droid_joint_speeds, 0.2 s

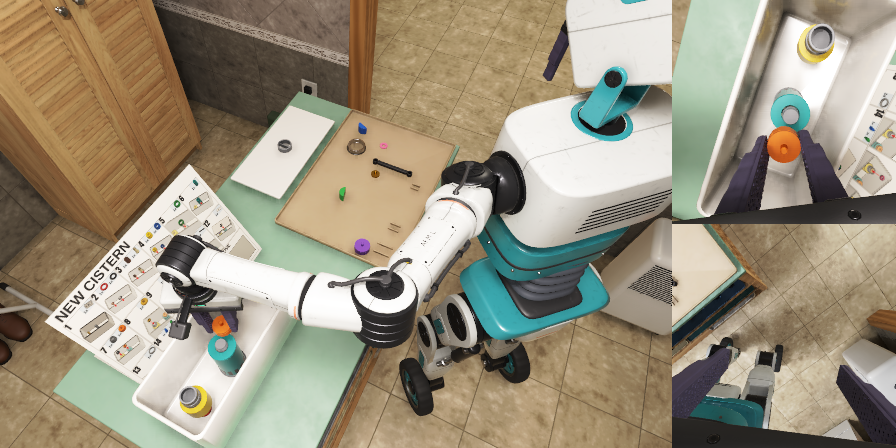R joints 122 48 -84 115 123 -107 73, 336 -191 1179, 0 0 -100, 0 -100 0, 128. L joints 68 134 -83 81 -74 84 113, 29 725 1013, 0 0 -100, 25 97 0, 36. Torso joints 397. Base. Camera -344 604 1849, 53 -16 -83, -30 -96 0

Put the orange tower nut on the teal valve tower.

[-0.01, 0.02, 0.00, 0.00, -0.01, 0.00, -0.02, 0.00, 0.11, -0.09, -0.28, -0.25, -0.02, -0.17, -0.22, 1.00, 0.000, 0.000, 0.000, 0.00]
